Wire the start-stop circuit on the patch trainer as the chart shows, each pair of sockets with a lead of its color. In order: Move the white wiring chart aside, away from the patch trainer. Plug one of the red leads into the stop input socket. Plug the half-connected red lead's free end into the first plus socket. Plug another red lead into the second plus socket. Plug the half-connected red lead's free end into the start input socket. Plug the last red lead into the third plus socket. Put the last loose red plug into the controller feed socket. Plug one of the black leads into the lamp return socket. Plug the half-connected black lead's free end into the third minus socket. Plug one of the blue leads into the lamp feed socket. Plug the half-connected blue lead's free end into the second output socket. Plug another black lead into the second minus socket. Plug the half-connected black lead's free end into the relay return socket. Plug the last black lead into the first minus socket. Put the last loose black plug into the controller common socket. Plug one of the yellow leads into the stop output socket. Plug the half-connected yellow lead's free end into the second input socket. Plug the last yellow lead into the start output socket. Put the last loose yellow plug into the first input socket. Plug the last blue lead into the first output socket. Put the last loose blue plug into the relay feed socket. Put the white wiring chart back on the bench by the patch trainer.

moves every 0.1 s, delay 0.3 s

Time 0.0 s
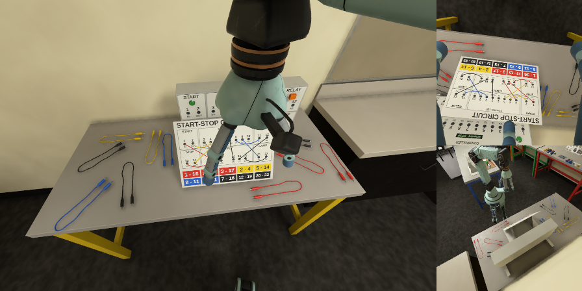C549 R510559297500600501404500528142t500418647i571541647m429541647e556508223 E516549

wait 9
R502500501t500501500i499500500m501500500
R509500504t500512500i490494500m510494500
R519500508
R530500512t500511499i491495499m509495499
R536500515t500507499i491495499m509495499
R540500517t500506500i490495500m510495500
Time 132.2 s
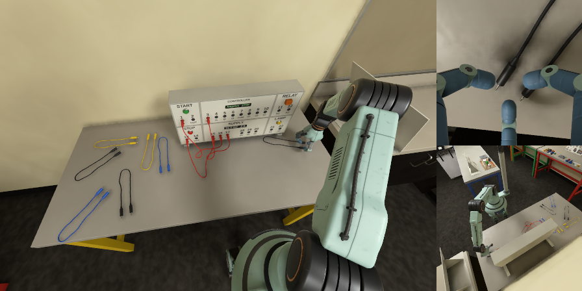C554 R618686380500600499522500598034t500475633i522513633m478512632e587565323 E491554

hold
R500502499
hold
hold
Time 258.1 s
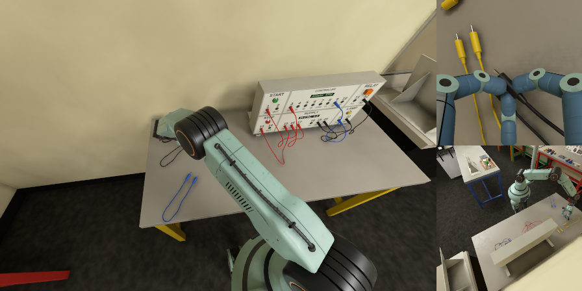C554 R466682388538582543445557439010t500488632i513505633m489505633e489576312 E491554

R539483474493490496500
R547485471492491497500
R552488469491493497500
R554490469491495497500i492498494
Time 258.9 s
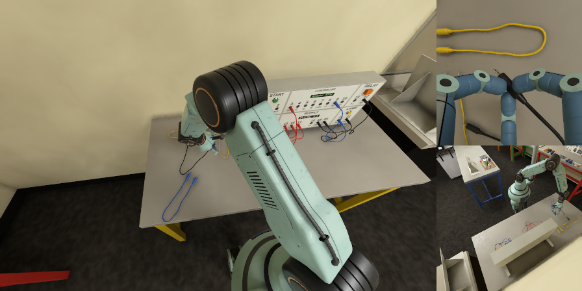C554 R496671369534587536463548420009t500488632i513505632m489505633e504547307 E491554

R558495473492502501500
R559496474493503502500
R559497475494504503500
R559497477495506504500
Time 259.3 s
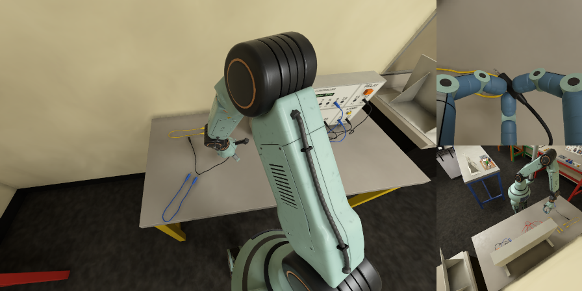C554 R521669356533590527465539415009t500488632i513505632m489506633e517535305 E491554

R559498478496508504500
R560498479497509504500
R560498480498510505500
R561499481500511506500
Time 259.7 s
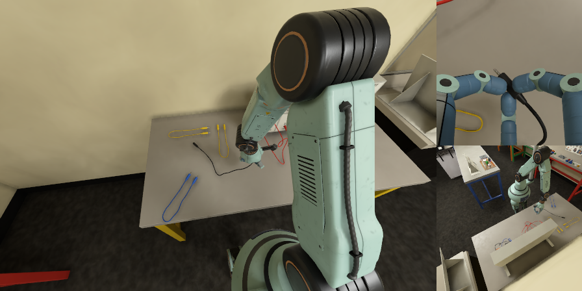C554 R546667345529594518457530415009t500488632i513505632m489506633e533528303 E491554

R561499483501512506500
R562500484502512506500t500500501
R562500487504512505500i491498494
R562500490506511505500
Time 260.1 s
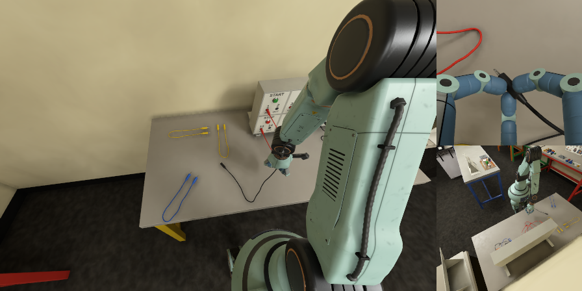C554 R572667336523597513442524422009t500488632i513505632m489506633e551524301 E491554

R564501494507510505500
R565501499509507504500
R566501504511504504500
R564502512512500503500
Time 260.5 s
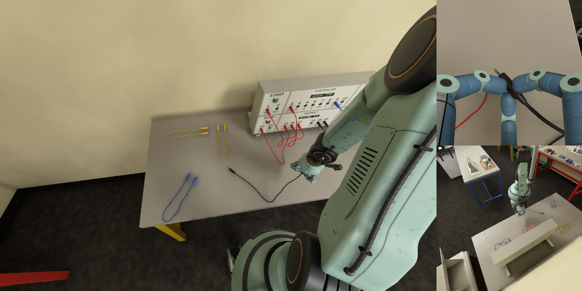C554 R598668330516597516427522435009t500488632i513505632m489506633e570524297 E491554

R561503521514496502500m509499495
R555504533515490502500
R546504544516484501500
R532505554515480499500
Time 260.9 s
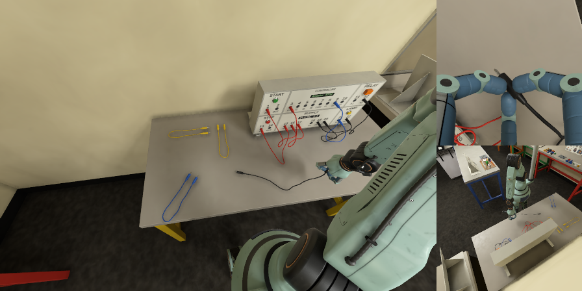C554 R626669334510594531424528442009t500488632i513505632m489506633e590529293 E491554

R521506561515477498500
R508506565515476498500
R499505566514476497500
R491505562512478496500t500499500
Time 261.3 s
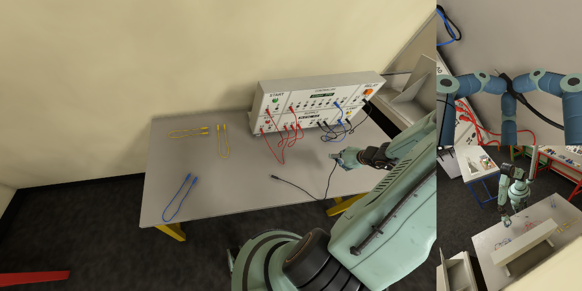C554 R643671353498586551439540432009t500488632i513505632m489506633e605542295 E491554

R487505557511479497500
R486504549510482497500
R487504542509484497500
R488504535508486497500
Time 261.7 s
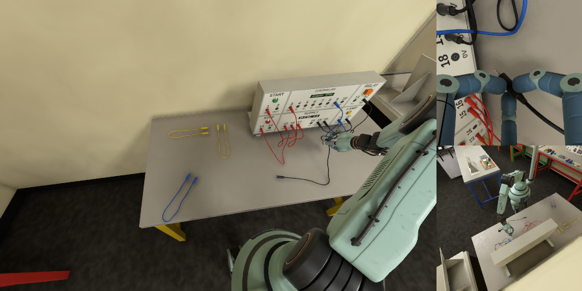C554 R642674380481576562466554423010t500488632i513505632m489506633e610558304 E491554

R490504527506489497500
R493502516504494498500
hold
R499499501501500500500
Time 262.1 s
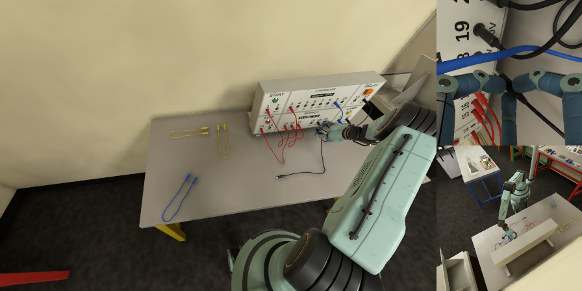C554 R638676396469570565486564424010t500487632i513505632m489506633e611572310 E491554

hold
R499500502
R498500506497500500500
R497499511493501499500
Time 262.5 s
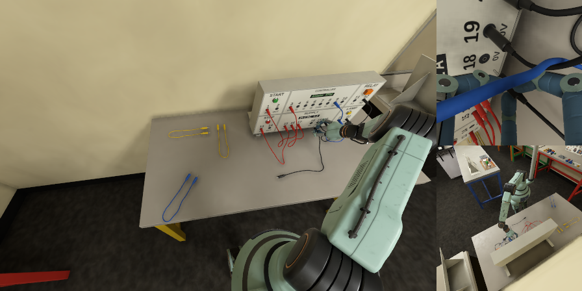C554 R637676399468569565489566426010t500487632i513505632m489506633e610575312 E491554

R497499512
R498500509
R498501506t500504498i492498496m507496496
R499500505
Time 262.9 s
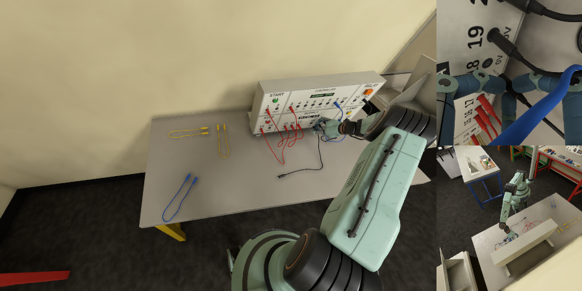C554 R636675402469572562489562422010t500487632i513505632m489506633e609576313 E491554

R499499505
R499500505501500500500m508497495
R499500505506502501500t500502499i492496495
R499500504513503502500
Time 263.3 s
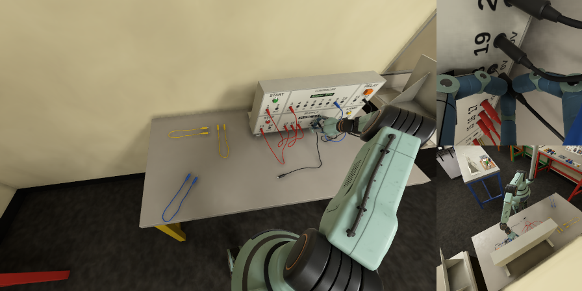C554 R636676405469573561489561422008t500489631i512506633m489505633e608578315 E491554

R500500503516504502500
R500500502517505502500
R500499502517505503500
R501500501515505502500
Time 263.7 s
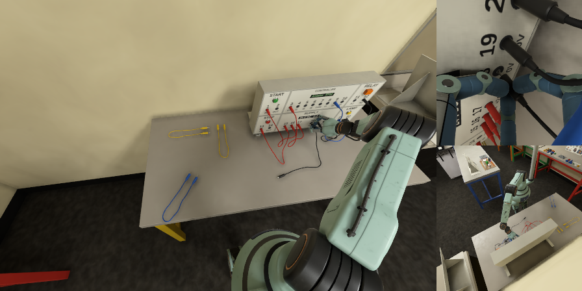C554 R635675406470564570485570430007t500491630i512506633m489505633e608578315 E491554

R501500501510503501500
hold
hold
hold
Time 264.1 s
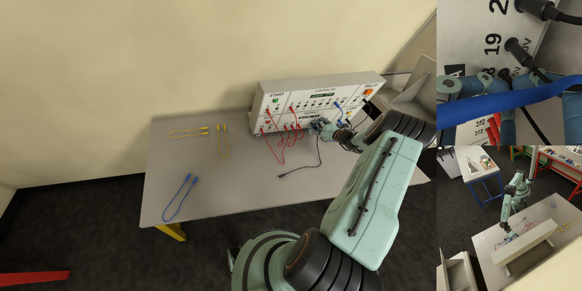C554 R635675406474547584479583448007t500491630i512505632m489505633e610580313 E491554

R501500499
R501500497
R501500495
R501499494
R501499496
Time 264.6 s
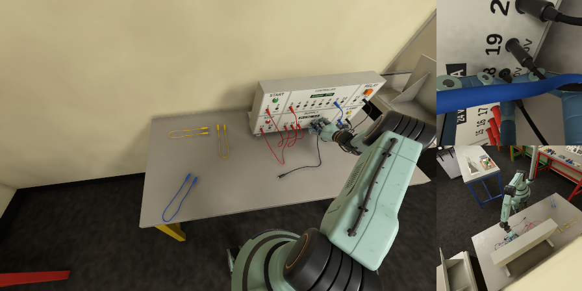C554 R635675406474545585479584449007t500491630i513505632m488504633e611581313 E491554

R500500498
Ri492498496
R500500500
hold
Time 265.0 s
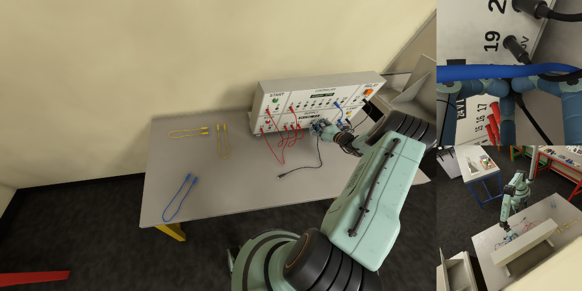C554 R636675404474545585479584449007t500491630i512505632m489504633e611580312 E491554

R500501500500501500500
R500502501501502500500
R499501502
R499501503
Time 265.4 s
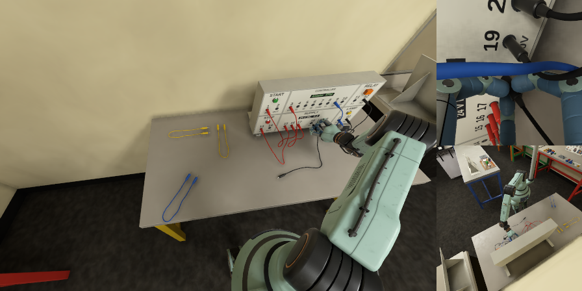C554 R636675404474545585479584449007t500491630i512505633m489504633e611580312 E491554

R500500504
R499500505
R499499505
R499499505m508497495
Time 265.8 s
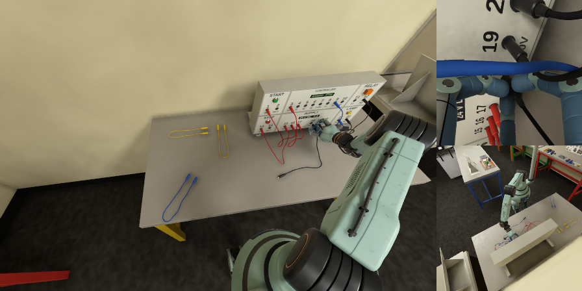C554 R636675405475544586478584451007t500491630i512505633m488504633e611580313 E491554

Ri492497495
hold
hold
hold
